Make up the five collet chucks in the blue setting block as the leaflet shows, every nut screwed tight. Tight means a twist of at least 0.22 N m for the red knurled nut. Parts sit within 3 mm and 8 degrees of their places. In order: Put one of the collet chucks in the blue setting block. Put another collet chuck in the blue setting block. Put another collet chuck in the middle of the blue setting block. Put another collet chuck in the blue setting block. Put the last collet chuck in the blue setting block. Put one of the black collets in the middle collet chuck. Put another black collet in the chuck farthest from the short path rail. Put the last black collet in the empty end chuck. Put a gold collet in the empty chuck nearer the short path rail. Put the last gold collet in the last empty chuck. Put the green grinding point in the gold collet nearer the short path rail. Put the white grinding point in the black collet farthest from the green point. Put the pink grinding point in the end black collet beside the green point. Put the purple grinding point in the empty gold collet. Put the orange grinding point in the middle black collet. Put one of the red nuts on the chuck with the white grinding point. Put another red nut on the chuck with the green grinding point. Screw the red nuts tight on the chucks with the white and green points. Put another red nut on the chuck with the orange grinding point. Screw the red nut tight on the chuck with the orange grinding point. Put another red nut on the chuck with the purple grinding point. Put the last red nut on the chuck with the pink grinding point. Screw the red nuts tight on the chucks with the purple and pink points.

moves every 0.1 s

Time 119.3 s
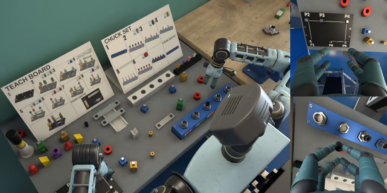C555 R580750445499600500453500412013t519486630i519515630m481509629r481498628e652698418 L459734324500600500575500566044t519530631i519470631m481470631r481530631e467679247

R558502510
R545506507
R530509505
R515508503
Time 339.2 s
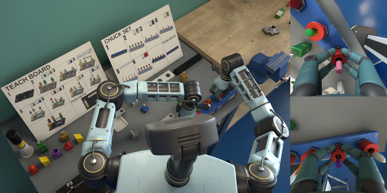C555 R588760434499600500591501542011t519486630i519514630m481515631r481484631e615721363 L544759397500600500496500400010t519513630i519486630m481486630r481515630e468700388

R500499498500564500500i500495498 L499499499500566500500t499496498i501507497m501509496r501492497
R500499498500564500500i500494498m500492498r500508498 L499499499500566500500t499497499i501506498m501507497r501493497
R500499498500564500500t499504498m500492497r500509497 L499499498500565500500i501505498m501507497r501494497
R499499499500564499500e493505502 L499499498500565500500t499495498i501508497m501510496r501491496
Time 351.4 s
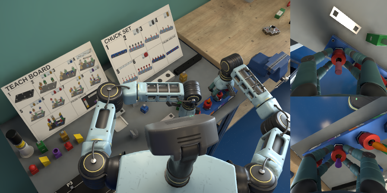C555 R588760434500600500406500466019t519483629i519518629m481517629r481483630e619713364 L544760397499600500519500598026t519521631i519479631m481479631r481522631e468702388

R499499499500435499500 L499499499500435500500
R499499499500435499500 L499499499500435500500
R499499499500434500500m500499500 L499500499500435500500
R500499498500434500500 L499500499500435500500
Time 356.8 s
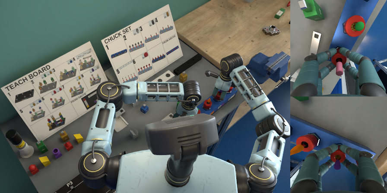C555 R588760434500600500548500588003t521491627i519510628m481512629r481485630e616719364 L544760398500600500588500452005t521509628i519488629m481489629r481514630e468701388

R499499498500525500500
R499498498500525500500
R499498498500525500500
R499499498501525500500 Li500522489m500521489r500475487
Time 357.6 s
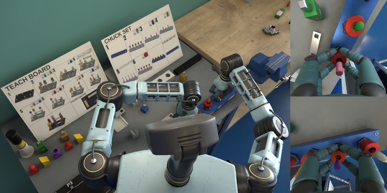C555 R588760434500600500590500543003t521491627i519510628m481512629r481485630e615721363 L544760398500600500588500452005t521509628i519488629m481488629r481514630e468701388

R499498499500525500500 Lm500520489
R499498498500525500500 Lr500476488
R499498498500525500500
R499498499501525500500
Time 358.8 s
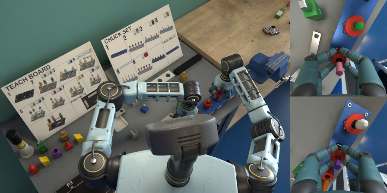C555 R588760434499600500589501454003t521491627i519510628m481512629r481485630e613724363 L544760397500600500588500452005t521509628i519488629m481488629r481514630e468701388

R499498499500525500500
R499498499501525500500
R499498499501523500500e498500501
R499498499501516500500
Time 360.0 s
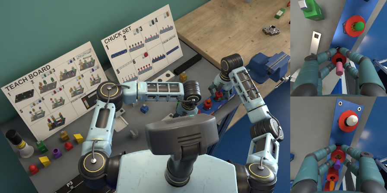C555 R588760434499600500585500448015t519484630i519515630m481516630r481483630e612724363 L544760397500600500588500452005t521509628i519488629m481488629r481514630e468701388

R499499499501446500500t499488503i500512502m500509502r500493501
R499499498500445500500t499494501i500507501m500507501
R499499498500445500500t500499500i500502500m500502500r500498500
R499499499501444500500i500499500e504491502
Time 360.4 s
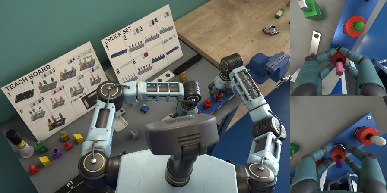C555 R588760434499600500599501513030t519477631i519523631m481523631r481478631e614722364 L544760397500600500588500452005t521509628i519488629m481488629r481514630e468701388

R499499499501444500500t500502500m500498500r500501500
R500499498500445500500
R499499498500448500500m500499500
R499499498500464500500
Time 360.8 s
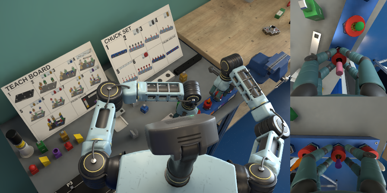C555 R588760434500600500570500571027t519478631i519522631m481522631r481478631e616720364 L544760397500600500588500452005t521509628i519488629m481488629r481514630e468701388

R499499499500482500500
hold
hold
hold
R499499498501502500500t500505500i500495500m500495500r500504500
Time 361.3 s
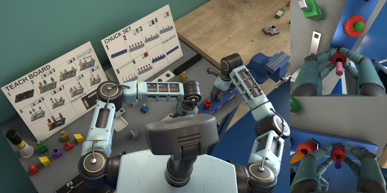C555 R588760434499600500563501577027t519479631i519522631m481522631r481478631e616719364 L544760397500600500588500452005t521509628i519488629m481488629r481514630e468701388

R499499498501503500500
R499499498500504500500t500505500i500495500m500495500r500504500
R499499498500506500500t500504500i500495500m500496500r500504500
R499499499500509500500t500506498i500492497m500491497r500508497
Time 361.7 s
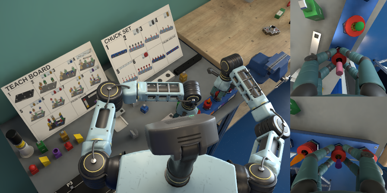C555 R588760434499600500567500574017t519484631i519517631m481517631r481482631e616719363 L544760397500600500588500452005t521509628i519488629m481488629r481514630e468701388

R499499499500513500500t500517492i500476488m500475488r500525488
R499499499500518500500t500525486i500465477m500464477r500536478
R499498498500521500500t500520489i500470482m500469481r500532482
R499498498500523500500t499518491i500473485m500471483r500529484
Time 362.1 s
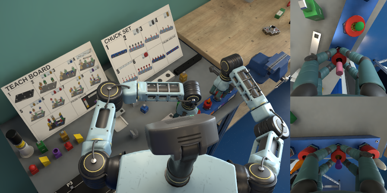C555 R588761434499600500580501560006t520490628i519511629m481513630r481486630e615720363 L544760398500600500588500452005t521509628i519488629m481488629r481514630e468701388

R499497498500523500500t499515492m500473484r500528484e498499502
R499497498500523500500i500475486r500527485
R499497499500524500500t498514493m500473485
R499498499500524500500m500474485
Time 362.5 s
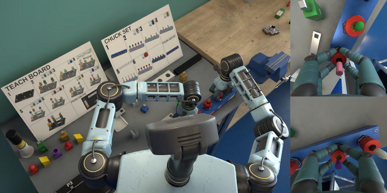C555 R588760434499600500594501534006t520490628i519512629m481513630r481486630e615721363 L544760398500600500588500452005t521509628i519488629m481488629r481514630e468701388

R498498499501523500500i500476486
R499498498501523500500
R499498498500523500500
R499498499500523500500
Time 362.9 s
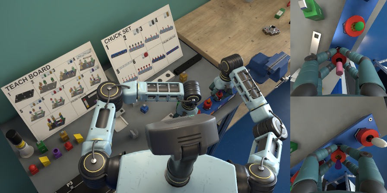C555 R588760434499600500600501506006t520490628i519512629m481513630r481486630e614722363 L544760398500600500588500452005t521509628i519488629m481488629r481514630e468701388

R499498499500523500500
R499498499500523500500
R498498499500524500500
R498498499500524500500
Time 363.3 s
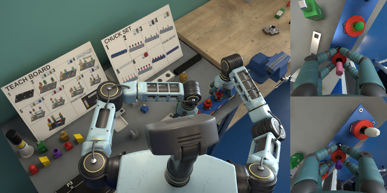C555 R588760434499600500597501477006t520490628i519512629m481513630r481486630e613723364 L544760397500600500588500452005t521509628i519488629m481488629r481514630e468701388

R499498499501523499500e498500501
R499498499501523499500
R499498499500523500500
R499498499500523500500
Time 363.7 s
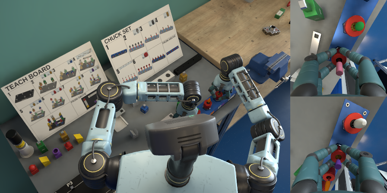C555 R588760434500600500587500450006t520490628i519512629m481513630r481486630e613724364 L544760397500600500588500452005t521509628i519488629m481488629r481514630e468701388

R499498499500523500500
R499498499501523500500
R499498499501522500500
R499498499501515500500
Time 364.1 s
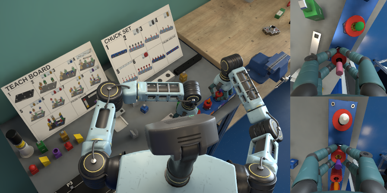C555 R588760434499600500569500428006t520490628i519512629m481513630r481486630e612725363 L544760397500600500588500452005t521509628i519488629m481488629r481514630e468701388

hold
R499498499500502500500
hold
hold
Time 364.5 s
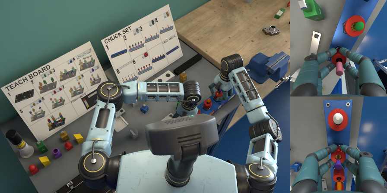C555 R588760434499600500564500423006t520490628i519512629m481513630r481486630e611725364 L544760397500600500588500452005t521509628i519488629m481488629r481514630e468701388

R499498499501498500500i500476487m500474486r500526486
R498498499501494500500t499508497i500483492m500481491r500519491
R498498499501478500500t499497501i500498499m500496498r500505498
R499498499501461499500t499490502i500509502m500507501r500494501e504492502
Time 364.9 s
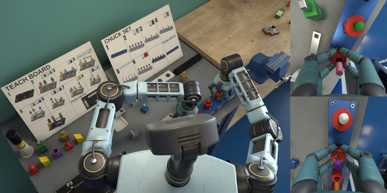C555 R588760434499600500575500434009t520488629i519513629m481514630r481484630e612725363 L544760397500600500588500452005t521509628i519488629m481488629r481514630e468701388

R499498498501449499500t499489502i500510502m500509501r500493501
R499498498500445500500t499490502i500510502m500509501r500493501
R499499498500445500500t499495501i500506501m500507501
R499499499500445500500t499499500i500502500m500502500r500499500
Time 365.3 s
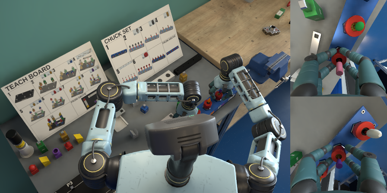C555 R587760434500600500600500494030t519477631i519523631m481523631r481478631e614722364 L544760397500600500588500452005t521509628i519488629m481488629r481514630e468701388

R499499499500445500500t500501500i500499500
R500499498500444500500m500498500
R500499498500444500500e504491501
R500499499501448500500
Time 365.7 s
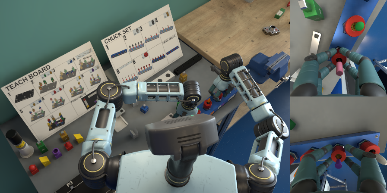C555 R588760434500600500581500559028t519478631i519522631m481522631r481478631e615720364 L544760397500600500588500452005t521509628i519488629m481488629r481514630e468701388

R499499499500464500500
R499499498500482500500
hold
hold
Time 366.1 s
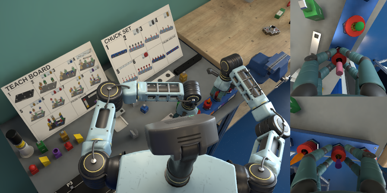C555 R588760434500600500564500577027t519478631i519521631m481521631r481478631e616719364 L544760397500600500588500452005t521509628i519488629m481488629r481514630e468701388

hold
R499499499500502500500t500506500i500495500m500495500r500505500
R499499499500503500500
R499498499500505500500t500506500i500494500
R499498498500506500500t500504500i500496500m500496500r500504500
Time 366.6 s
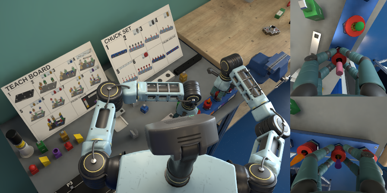C555 R588760434500600500567500574018t519483631i519517631m481517631r481482631e616719364 L544760397500600500588500452005t521509628i519488629m481488629r481514630e468701388

R499499498500509500500t500511496i500484494m500484494r500516494
R499499498500513500500t500521489i500470483m500470484r500530484
R499499499500518500500t500522488i500468480m500468481r500532481
R499498499500521500500t499515492i500475486m500475486r500525486
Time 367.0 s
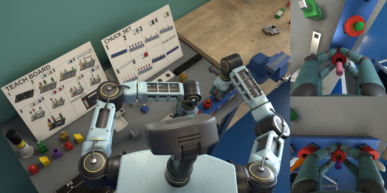C555 R588760434500600500577501564006t520490629i519512630m481514630r481485630e615720364 L544760398500600500588500452005t521509628i519488629m481488629r481514630e468701388

R499498498501523500500t499508497i500485493m500483492r500517492
R499498498501523500500t499506498i500487494m500485494r500515494
R499498498501523500500m500485493r500516493
R498498499500523500500r500516493
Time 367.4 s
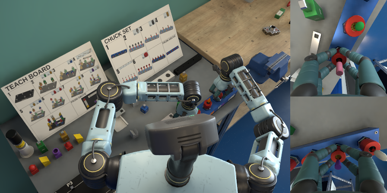C555 R588760434499600500592500540007t520489629i519512630m481514630r481485630e615721363 L544760398500600500588500452005t521509628i519488629m481488629r481514630e468701388

R498498499500523500500i500487494m500486494r500515494
R499498499500523500500
R499498498500523500500
R499498498500523500500t499508496i500485493m500484492r500517492e498500501
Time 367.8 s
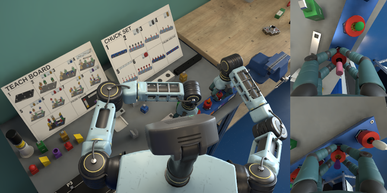C555 R588760434499600500599501512007t520489629i519512630m481514630r481485630e614722363 L544760397500600500588500452005t521509628i519488629m481488629r481514630e468701388

R499498498500523500500t499506498i500489495m500487495r500514495
R499498499500523500500m500488495
R499498499500523500500m500487494r500514494
R499498499500522500500
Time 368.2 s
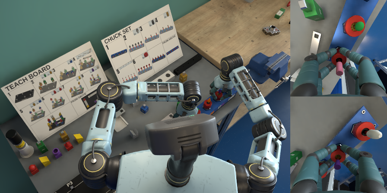C555 R588760434499600500599501483008t520488630i519512630m481514630r481484631e614722364 L544760397500600500588500452005t521509628i519488629m481488629r481514630e468701388

R499498499500522500500t499506497m500488495r500513494
R499498498501523500500
R499498498501523499500
R499498498500523499500m500487495r500514495
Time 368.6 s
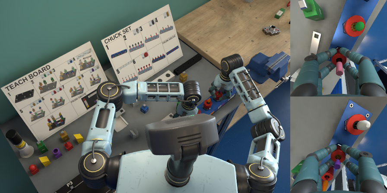C555 R588760434499600500590501456008t520488629i519512630m481514630r481484630e613724363 L544760397500600500588500452005t521509628i519488629m481488629r481514630e468701388

R498498499500523500500t499508497i500486494m500485494r500516494
R498498499500523500500i500485493m500484493r500517493e497499502
R499498499500523500500t499508496
R499498499500521500500t499510495i500483491m500481491r500519491
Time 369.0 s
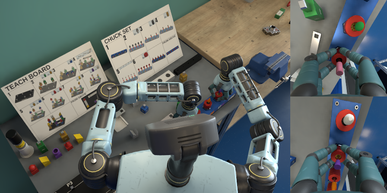C555 R588760434500600500574500433007t520489629i519512630m481514630r481485630e612724363 L544760397500600500588500452005t521509628i519488629m481488629r481514630e468701388

R499498499500515500500t499511495i500481490m500479490r500521490
Rt499513494i500478488m500477488r500524488
Rt499514494i500477488m500475487r500525487
Ri500477487
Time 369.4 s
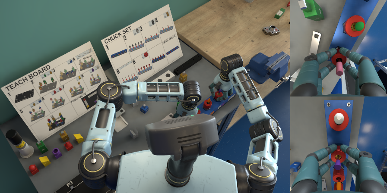C555 R588761434499600500565500424006t520490629i519511629m481514630r481485630e612725364 L544760397500600500588500452005t521509628i519488629m481488629r481514630e468701388

Rt499513494
Rt499512494i500478488m500476487
R498498499501499500500t499507497i500485493m500483492r500517492
R498498499501495500500t499497500i500499499m500496498r500504498
R498498499501479500500t499490502i500509502m500506501r500494501
R498498499500462500500t499489502i500510502m500508501r500493501
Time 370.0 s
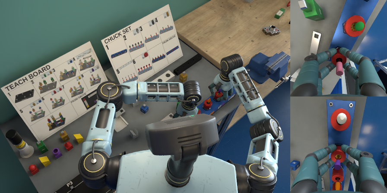C555 R588760434499600500571501430012t520486629i519514630m481515630r481484630e612725363 L544760397500600500588500452005t521509628i519488629m481488629r481514630e468701388

R499498499500450499500t499490502i500510501m500508501r500493501
R499499498500446499500t499496501i500507501m500506501r500496501
R499499498501445500500i500502500m500502500r500499500
R500499498501444500500t500501500i500499500e505491502
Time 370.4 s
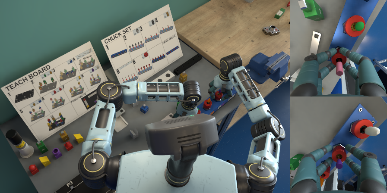C555 R587760434500600500599500486030t518477631i519523631m481523631r481478631e613723364 L544760397500600500588500452005t521509628i519488629m481488629r481514630e468701388

R500499498500444500500m500499500
R500499498500445500500m500499500
R499499499500445500500
R499499499500448500500
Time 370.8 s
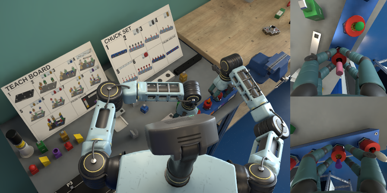C555 R587760434500600500585500553028t519478631i519522631m481522631r481478631e615720364 L544760397500600500588500452005t521509628i519488629m481488629r481514630e468701388

R499499498500464500500
R499499498500482500500
hold
hold
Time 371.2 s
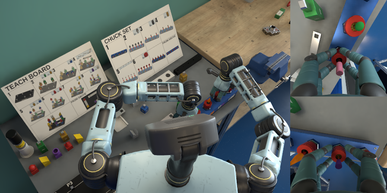C555 R587760434500600500564500577028t519478631i519522631m481522631r481478631e616719364 L544760397500600500588500452005t521509628i519488629m481488629r481514630e468701388

hold
R499498498500502500500t500506500i500495500m500495500r500505500
R499498498500503500500
R499499499500504500500t500506500i500495500m500495500
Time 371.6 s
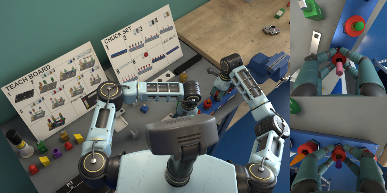C555 R587760434500600500566500575019t519483631i519518631m481518631r481482631e616719364 L544760397500600500588500452005t521509628i519488629m481488629r481514630e468701388

R499499499500506500500t500502500
R499499499500509500500t500508497i500488496m500489496r500511496
R499499498500514500500t500514493i500479490m500479490r500521490
R499499498500518500500t500516492i500477488m500476488r500524488
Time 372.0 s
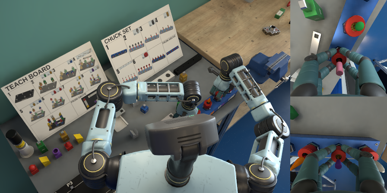C555 R587760434499600500575501566009t519488629i519513630m481515630r481485630e615720364 L544760398500600500588500452005t521509628i519488629m481488629r481514630e468701388

R499498498501521500500t500512494i500481490m500479490r500521490
R499498498501522500500t499512495i500480490m500478490r500522490
R499498499500523500500t499515493i500475486m500473485r500527486e498499501
R499498499500524500500t499518491i500472483m500470483r500529483
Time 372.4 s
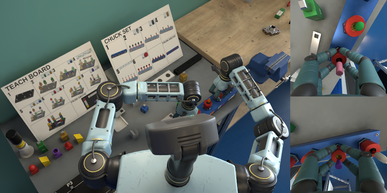C555 R588760434499600500590501544007t519489629i519512629m481514630r481487630e615721363 L544760397500600500588500452005t521509628i519488629m481488629r481514630e468701388

R499498499500524500500i500471482m500469481r500530482
R499498499500524500500i500472483m500470482r500529483
R499498499500523500500i500473484m500471483
R499498499500518500500t499517492m500472484r500527485
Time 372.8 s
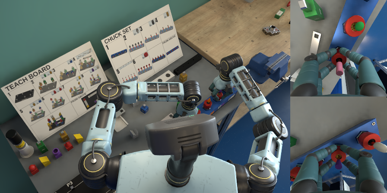C555 R588761434499600500598501518006t519489629i519511629m481514630r481487629e614721364 L544760397500600500588500452005t521509628i519488629m481488629r481514630e468701388

R499498498501514500500i500474485
R499499498500495500500 L499499499500500500500
hold
hold
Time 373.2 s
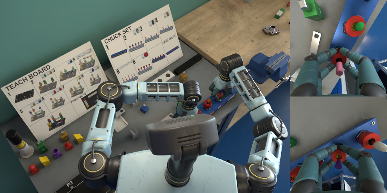C555 R588761434499600500598501520006t520489629i519512629m481513630r481487630e614721364 L544760398500600500588500452005t521509628i519488629m481488629r481514630e468701388

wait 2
Rt499508497i500486494m500485494r500515494 Lt499492496i500518491m500517490r500479489
Rt499500500i500501500m500501500r500500499 Lt499503500i500504497m500504497r500493496
Rt500498500i500502500m500502500r500498500 Lt499516502i500488501m500488501r500510500
Rt500496500i500504500m500504500r500496500 Lt499520503i500483502m500482502r500516501
Rt500488500i500511500m500510500r500489500 Lt499520503i500481502m500480502r500517501
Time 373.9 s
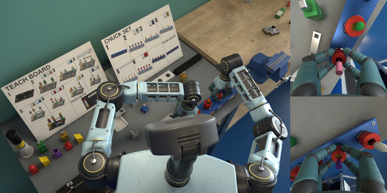C555 R587760434499600500598501520012t520487629i519515630m481516630r481484630e614721364 L544760398500600500588500452025t520522630i519480630m481481630r481520630e468701388

Rt499482501i500517500m500516500r500483500 Lt498510501m500487501r500512501
R499499499t499483501i500518500m500515500r500485500 Lt498503500i500495500m500495500r500504500
Rt499492502i500509501m500507501r500493501 Lt499499500
Rt500498501i500502501 Li500501500m500501500r500499500
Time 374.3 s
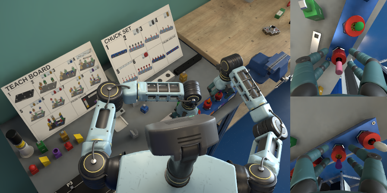C555 R588760434499600499598501520047t519469630i519532630m481531630r481469630e614721364 L544760397500600500588500452046t519531631i519469631m481469631r481531631e468701388

hold
Rt500501500
hold
R499494499 L499494499
R499485499 L499484499
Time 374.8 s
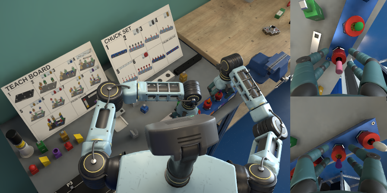C555 R588759434499600500598501520044t519470631i519530631m481530631r481470631e614721364 L544759398500600500588500452044t519530631i519469631m481470631r481530631e468701388

R499472498 L498468498
R499458498e503474507 L497453498
R503451491e513466502 L489446493
R511451479501500499500e526463493 L475450484
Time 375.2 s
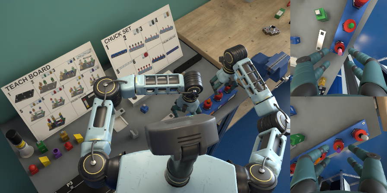C555 R588745433499600500598501520044t519470631i519530631m481530631r481470631e616714365 L542743396500600500588500452044t519530631i519470631m481470631r481530631e466694388

R519458464e537469480 L459460475500500500500
R525467454e544471468 L448471469
R528476448e544473461 L443479466
R529481446e539481458 L441484465
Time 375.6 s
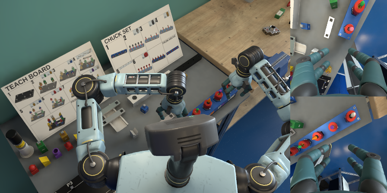C555 R597734417501600502598499520044t519470631i519530631m481530631r481470631e631703355 L524733386501600501588500452044t519530631i519470631m481470631r481530631e450690387

R529484447e533489457 L442487466499500501500
R528486450e527492459 L443490467
R523492457498500500500 L451495471
R517500468 L463502478
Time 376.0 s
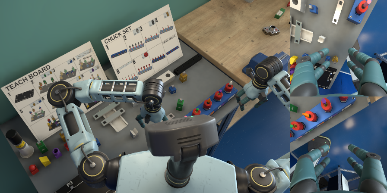C555 R606730400500600502598499520044t519470631i519530631m481530631r481470631e642700338 L505730375501600501588499452044t519530631i519470631m481470631r481530631e431689380

R510504481 L477506487
R505504492 L489505494
R502502497
hold
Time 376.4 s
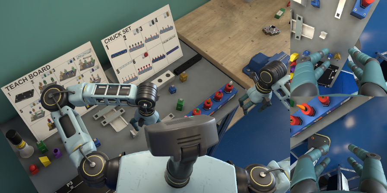C555 R608731397500600500598500520044t519470631i519530631m481530631r481470631e644700334 L501731374500600500588500452044t519530631i519470631m481470631r481530631e426691377

hold
hold
hold
hold
